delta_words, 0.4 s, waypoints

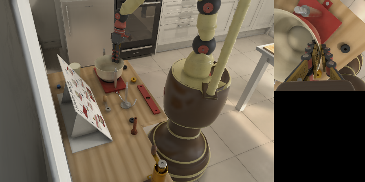R -73 812 1224, -8 98 -17, 42 19 89, 7. Base. Camera 912, 5 66 75, 100 -7 0

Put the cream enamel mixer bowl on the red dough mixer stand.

R right 0 tipaway 0 open 23
